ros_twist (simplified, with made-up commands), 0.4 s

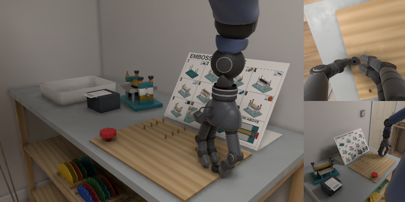R 606 -609 37, -1 1 -100, 20 98 1, 28, tips 0 -26 176, 15 24 178, -15 24 178. Base. Camera 107 -975 389, 58 76 -29, 79 -61 0

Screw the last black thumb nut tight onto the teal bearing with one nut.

twist: {linear: {x: 0.000, y: 0.001, z: -0.014}, angular: {x: 0.00, y: 0.00, z: 0.00}}
gripper: {position: 0.028}
thumb: {thumb_x: 0.000, thumb_y: 0.000, thumb_z: 0.000}
index: {index_x: 0.000, index_y: 0.000, index_z: 0.000}
middle: {middle_x: 0.000, middle_y: 0.000, middle_z: 0.000}
cmd_vel: {linear: {x: 0.000, y: 0.000}, angular: {z: 0.000}}
